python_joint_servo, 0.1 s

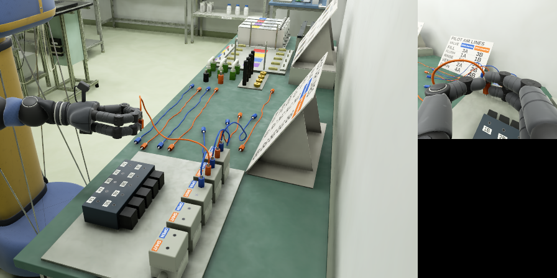R joints 47 76 -92 110 39 -10 152, 794 -447 191, 95 30 -8, 31 -95 9, 0, tips 0 -15 160, 15 3 161, -15 13 161. Torso joints 849. Camera 1175 -1233 622, -21 84 -49, 97 26 2
arm.servo_j([0.814, 1.324, -1.601, 1.921, 0.673, -0.167, 2.649])
arm.gripper.move(0.000)
arm.move_thumb(0.000, -0.015, 0.160)
arm.move_index(0.015, 0.003, 0.161)
arm.move_middle(-0.015, 0.013, 0.161)
torso.move(0.849)

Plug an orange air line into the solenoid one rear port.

arm.servo_j([0.739, 1.275, -1.601, 1.804, 0.802, -0.069, 2.728])
arm.move_thumb(0.000, 0.004, 0.147)
arm.move_index(0.015, -0.011, 0.151)
arm.move_middle(-0.015, -0.004, 0.151)
